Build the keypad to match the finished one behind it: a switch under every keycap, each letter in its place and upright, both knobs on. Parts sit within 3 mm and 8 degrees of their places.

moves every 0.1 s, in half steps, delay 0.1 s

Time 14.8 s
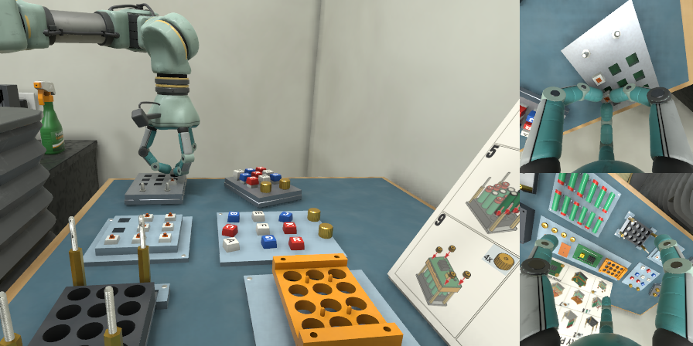C516 R489487284500600500485500599142t500418647i571541647m429541647e454453229 L463547409500600500401500485013t500514632i513493633m487493633e429478470

hold
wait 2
L497500501t500494496i490505492m510505492
L497504501t500490493i485507488m515508488
L497508501i484508487
L497512501m516508487
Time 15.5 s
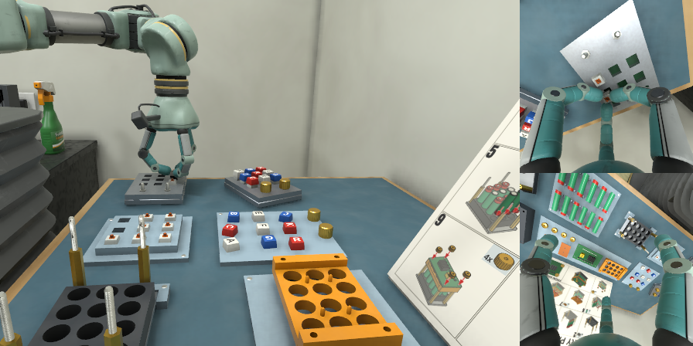C516 R489487284500600500485500599142t500418647i571541647m429541647e454453229 L463548409500600500401500485013t500514632i513493632m487493632e429478470

L497516501
L497518501
L497516501
hold
L497514501
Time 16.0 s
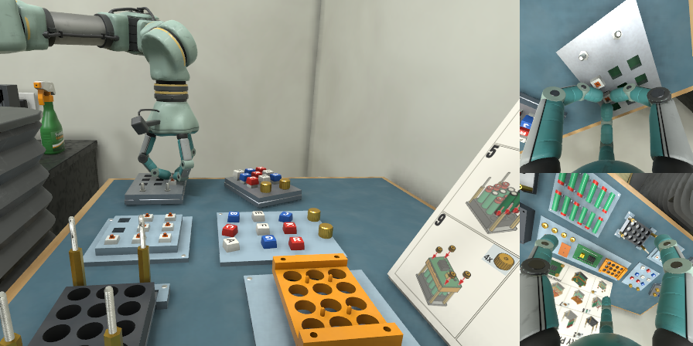C516 R488486284500600500485500599142t500418647i571541647m429541647e454453229 L463550409501600500401501485013t500515632i513493631m487493632e429480470

L497512501t500489493i485507490
L497506501
L497498501
hold
hold
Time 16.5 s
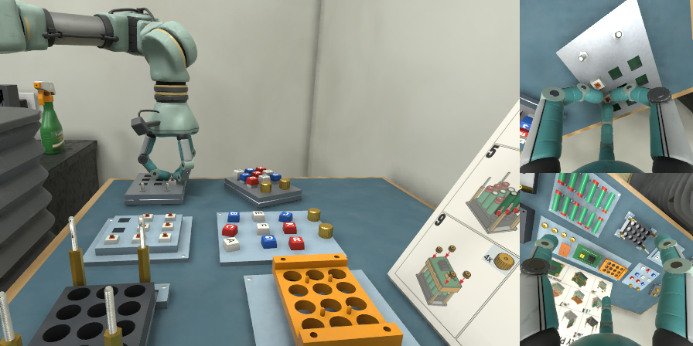C516 R488487284500600500485500599142t500418647i571541647m429541647e454453229 L463551409501600499401501485013t500515633i512493630m487493632e429480470

L497498501
hold
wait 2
L499496502t500494496i493504496m509504494
L499494502t500500499i499500500m501500500
L497488501t500502500i501499500m499499500
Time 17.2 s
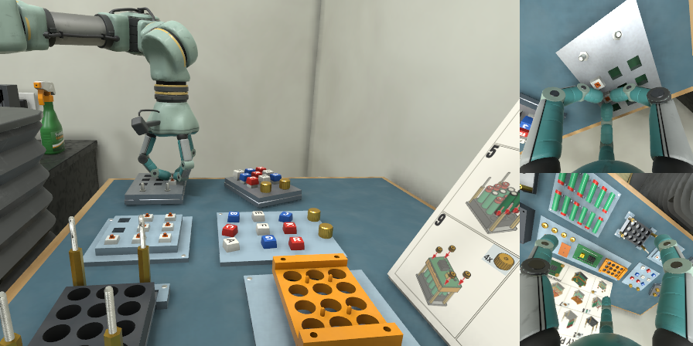C516 R489487284500600500485500599142t500418647i571541647m429541647e454453229 L463550409500600500401500485013t500514633i512493631m487493632e429480470

L498480499t500503500i503498500m497498500
L497470492t500504500i504498500m495498500
L497462479t500505500i504498501m496498500
L494464453
L492470423t500502500m499499500
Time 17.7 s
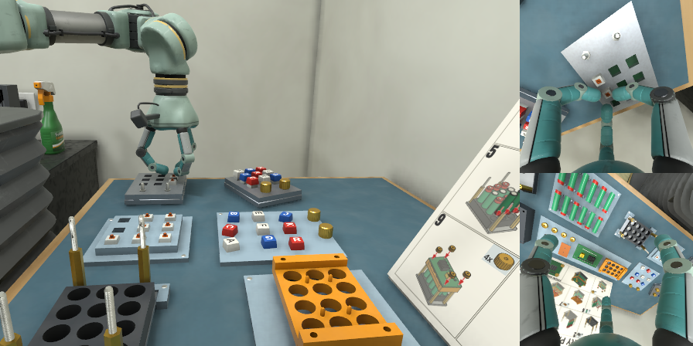C516 R489486284500600500485500599142t500418647i571541647m429541647e454453229 L463547408500600500401500485021t500519633i516491631m483491632e430477470

L491480392i501499501
L490486367
L489492346
L487496337
L487500337
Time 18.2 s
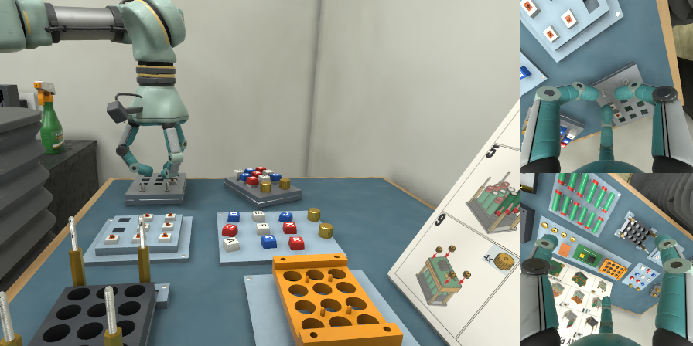C516 R489487284500600500485500599142t500418647i571541647m429541647e454453229 L462543388500600500401500485025t500521633i517490633m482490632e445476455

L484500342
L486504356
L487510374
L491520403
L492528428
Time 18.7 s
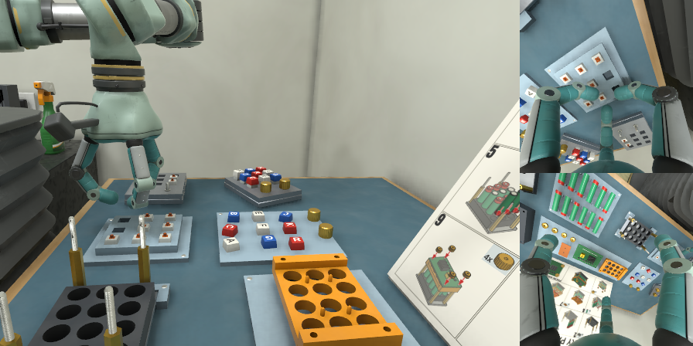C516 R489487284500600500485500599142t500418647i571541647m429541647e454453229 L460544357500600501401500485025t500521633i517490633m482490632e462477427

L496532458
L496532480
L498526495
L498516499
L497508501500502500500
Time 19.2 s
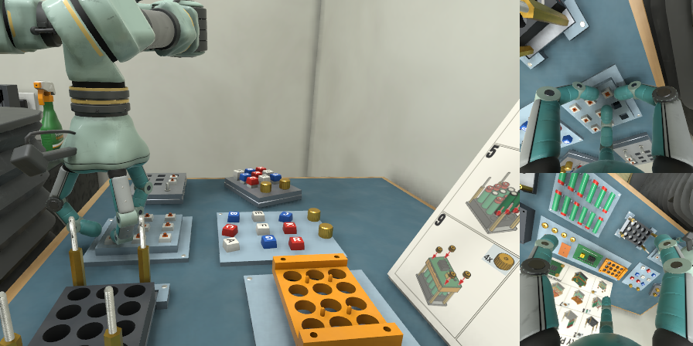C516 R489487284500600500485500599142t500418647i571541647m429541647e454453229 L459550348500600500401500485025t500521633i517490633m482490632e465482417

L497504501
hold
hold
hold
L497502501t500495500i496502500m503501500
L497504501t500494500i496503500m504502500
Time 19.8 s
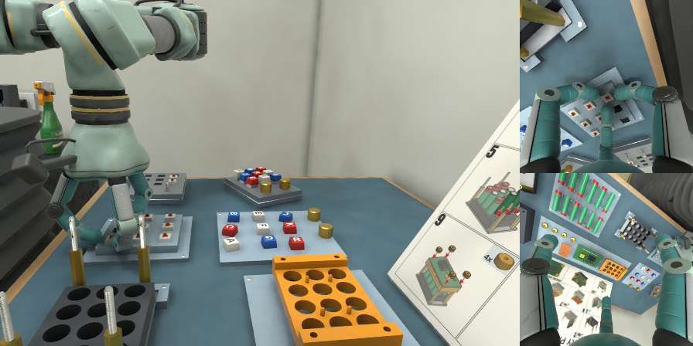C516 R489487284500600500485500599142t500418647i571541647m429541647e454453229 L459551348500600500401500486025t500521633i517490633m482490632e465483417

Li496503500
Lt500496500i496503500m504502500
Lt500496500i496502500m504502500
Lt500501500i498501500m504502500
Lt500499499i497502498m503501498
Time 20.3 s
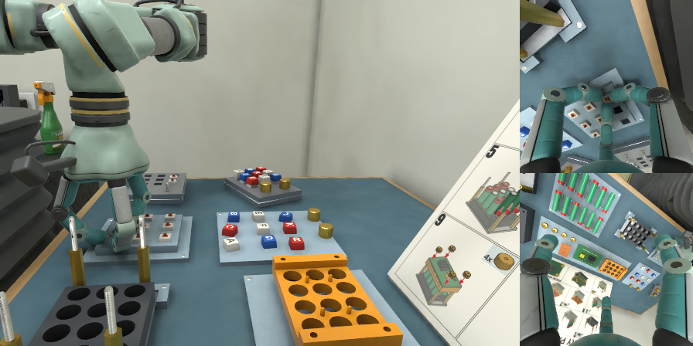C516 R488487284500600500485500599142t500418647i571541647m429541647e454453229 L459552347500600500401500486013t500514633i513493633m487492633e465483417

L499500502t500497497i494503495m506503495
L497490501t500494496i491504494m508504494e500508504
L496480503e499498502
L497464507
L499454517
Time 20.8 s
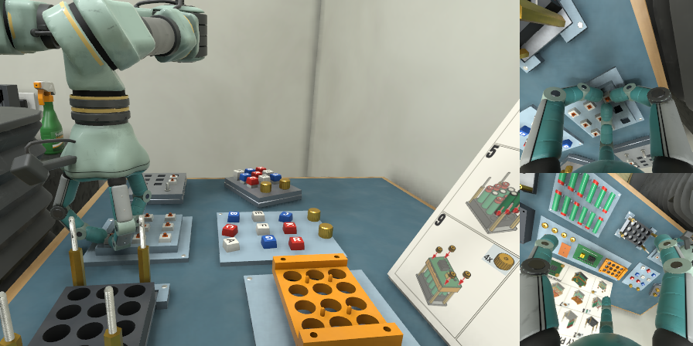C516 R489487284500600500485500599142t500418647i571541647m429541647e454453229 L459551348500600500401500486013t500515632i513493633m487493633e465484417

L501452540
L502460572
L504472608
L505482639
L503490661
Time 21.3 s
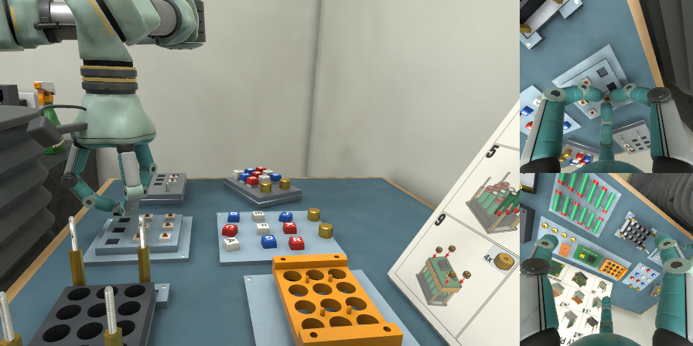C516 R489487284500600500485500599142t500418647i571541647m429541647e454453229 L460543356500600500401500486013t500515632i513493633m487493633e462477426

L505494673e403494662
L503498676
L503500676
L503500663500498500500
L504502646
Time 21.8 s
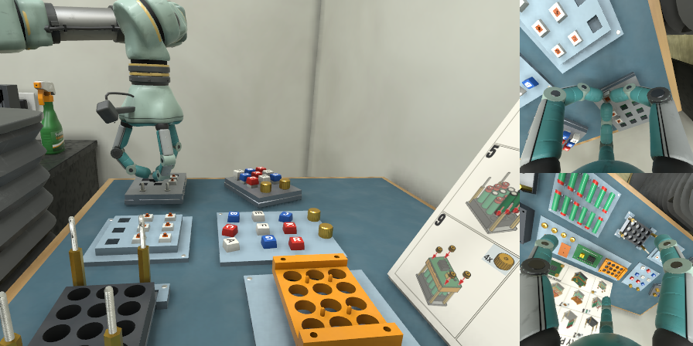C516 R488487284500600500485500599142t500418647i571541647m429541647e453453229 L461542389500600500401500486013t500514632i513493633m487493633e443475457

L503506621
L503510597
L501518567502500501500
L501522540
L500522518
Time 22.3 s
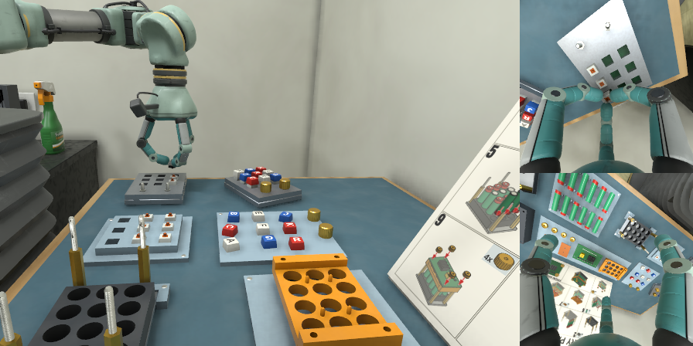C516 R488486284500600500485500599142t500418647i571541647m429541647e453453229 L462545414500600499401500485013t500514632i513493633m487493633e424477473

L499516506
L500510500
L498506499
hold
hold
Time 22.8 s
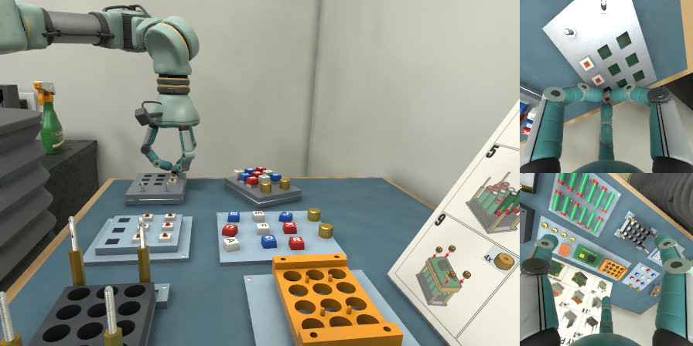C516 R489487284500600500485500599142t500418647i571541647m429541647e454453229 L462548416500600500401500485013t500514632i513493633m487493633e424478474

hold
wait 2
Lt500495497i491504493
hold
L499496497
hold
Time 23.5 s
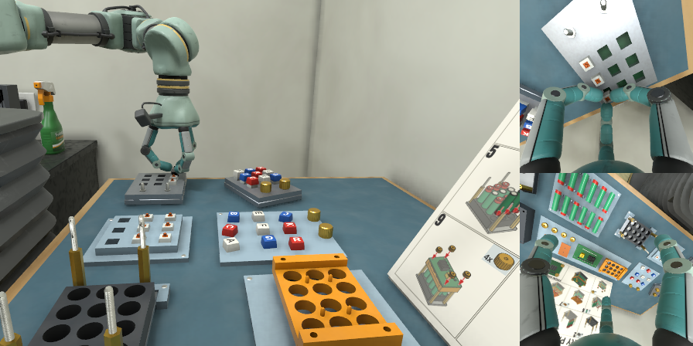C516 R489486284500600500485500599142t500418647i571541647m429541647e454453229 L462548416500600500401500485013t500514632i513493633m487493633e424478474

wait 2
L497498501
Li489505492m510505492
L497500501t500490494i484508488m515508488
L498502499t500490493i484508486m516508487
L498508499
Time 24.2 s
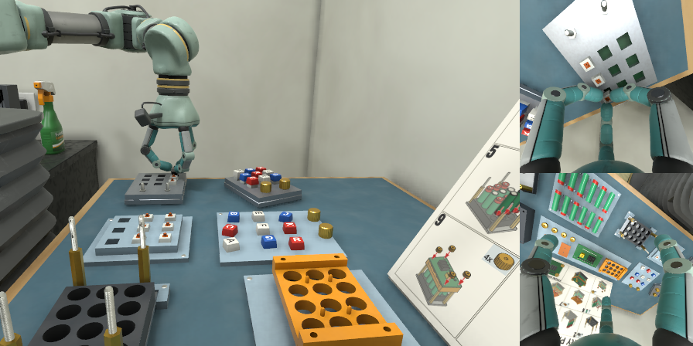C516 R489486284500600500485500599142t500418647i571541647m429541647e454453229 L462548415500600500401500485013t500514632i513493633m487493632e424478474

L498512499
L497516501
L497518501
L497516501
L498516499i485508488
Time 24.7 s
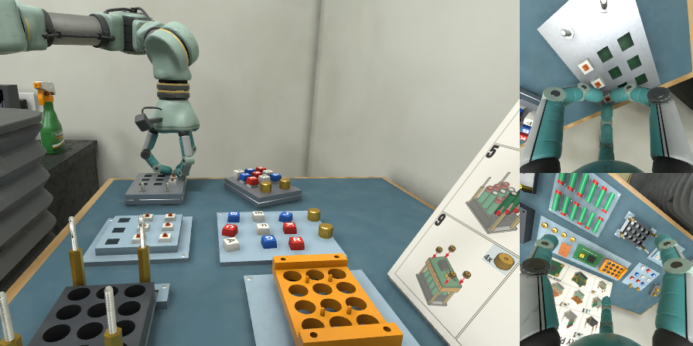C516 R488486284500600500485500599142t500418647i571541647m429541647e454453229 L462550415500600500401500485012t500514632i512494631m487493632e424479473

hold
Lt500489493i485507490m515507489
L497506501
L497500501
hold
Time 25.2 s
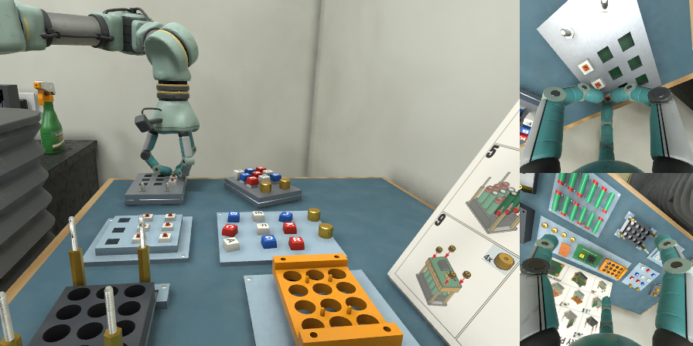C516 R488487284500600500485500599142t500418647i571541647m429541647e454453229 L462550415500600500401500485013t500515632i512494631m487493631e424479473

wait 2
L498498499t500491494i488506492m512506492
L498496499t500497498i496502498m504502498
L498488499t500501500i501500500m499500500
L499480497t500503500i502499500m498499500
L499468488t500504500i503498500m497498500
